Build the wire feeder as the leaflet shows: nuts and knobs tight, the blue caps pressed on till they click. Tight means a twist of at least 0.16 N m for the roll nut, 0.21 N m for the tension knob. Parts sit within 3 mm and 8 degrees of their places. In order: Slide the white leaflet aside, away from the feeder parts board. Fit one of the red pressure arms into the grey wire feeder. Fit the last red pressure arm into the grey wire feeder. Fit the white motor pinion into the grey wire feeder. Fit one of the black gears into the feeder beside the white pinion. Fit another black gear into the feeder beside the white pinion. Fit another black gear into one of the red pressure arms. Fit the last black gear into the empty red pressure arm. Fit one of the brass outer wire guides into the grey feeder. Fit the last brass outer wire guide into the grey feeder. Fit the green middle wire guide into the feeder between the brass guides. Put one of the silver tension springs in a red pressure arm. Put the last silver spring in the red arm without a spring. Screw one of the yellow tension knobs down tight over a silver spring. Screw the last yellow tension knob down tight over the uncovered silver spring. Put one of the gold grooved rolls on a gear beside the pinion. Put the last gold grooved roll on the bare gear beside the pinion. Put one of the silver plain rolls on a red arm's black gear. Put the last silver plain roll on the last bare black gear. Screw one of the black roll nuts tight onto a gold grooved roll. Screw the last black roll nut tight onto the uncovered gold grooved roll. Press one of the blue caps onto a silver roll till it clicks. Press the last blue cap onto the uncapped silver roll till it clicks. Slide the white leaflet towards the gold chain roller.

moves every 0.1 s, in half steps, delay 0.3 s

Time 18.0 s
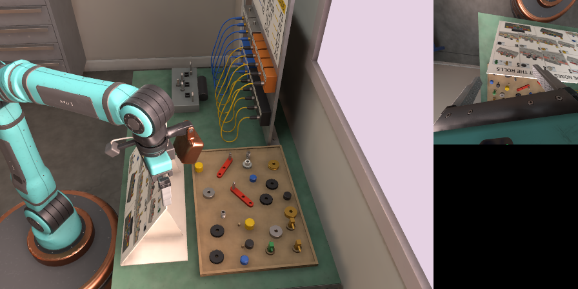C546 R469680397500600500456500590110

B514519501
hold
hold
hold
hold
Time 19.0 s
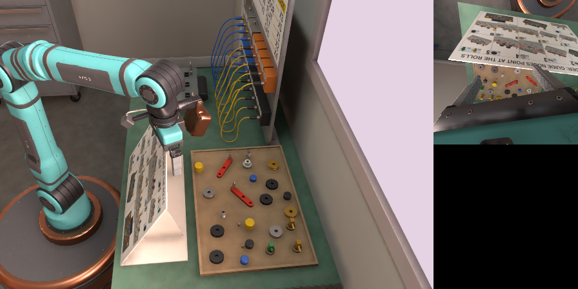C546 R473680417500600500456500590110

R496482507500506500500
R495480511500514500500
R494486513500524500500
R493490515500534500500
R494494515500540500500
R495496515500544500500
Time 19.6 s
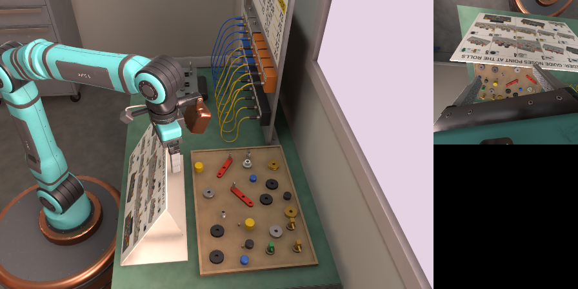C546 R473678418500600500461500592110

R496496515501546498500
R495496515500546498500
R494496515500546500500
R493498514500546500500
R494498514498546500460
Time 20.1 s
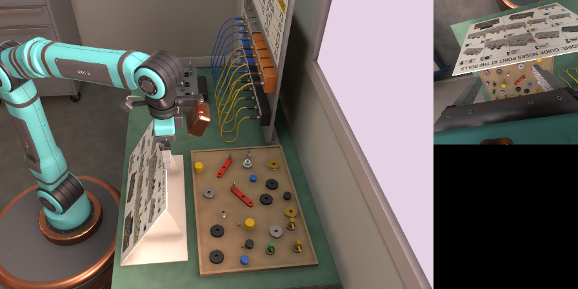C546 R472677421500600500492500600110

R493498515500546500460
R495498517500546500460
R494500516500546500471
R495500516499546498500
R493500516500546500500
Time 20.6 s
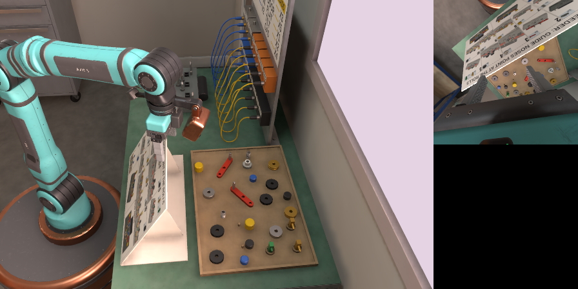C546 R471677424500600500527500596074

R494498514500546500500
R495500515500546500500
R495500513500546500500
R494500515500546500500
R495500515500544500500
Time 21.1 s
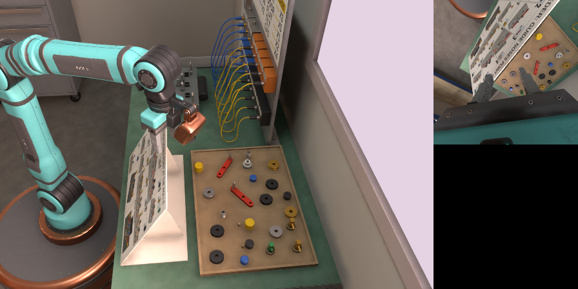C546 R471678427500600500559500581056

R495500514500544500500
R493502515500546500500
R494502515500546500500
R493502515500546500500
R495502513500544500500
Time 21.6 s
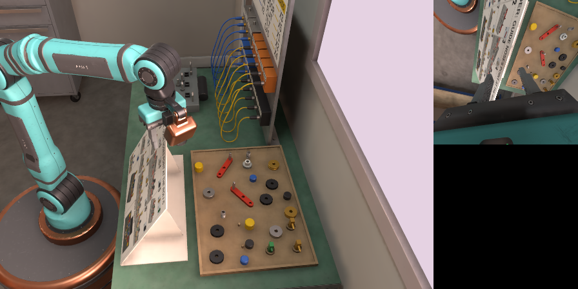C546 R470678430500600500583500555056

R494504513500544500500
R496506511500538500500
R495506511500532500500
R496510511500522500500
R494514509500514500500
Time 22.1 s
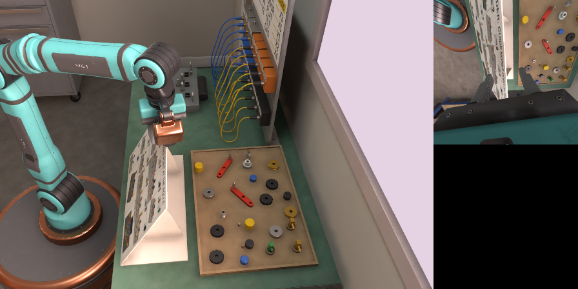C546 R470680433500600500597500523056

R495512507
hold
hold
hold
hold
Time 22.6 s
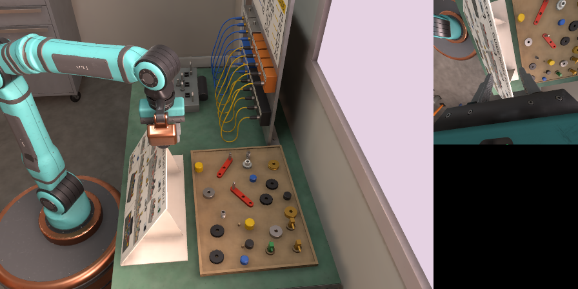C546 R469683435500600500600500510056

hold
hold
R496496502
R494494501
hold
R496496502
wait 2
R494512501
R492526499
R492542499500502498500
R494546499
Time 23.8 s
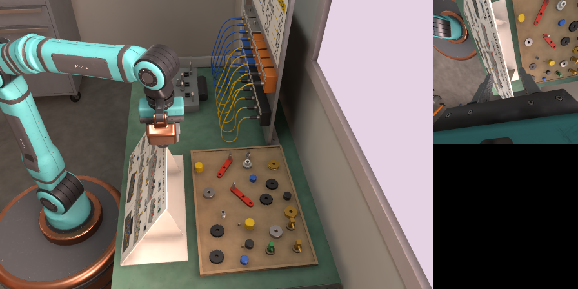C546 R469682435500600500599500510056

R496540502
R498530502498500500500
R498518502
hold
hold
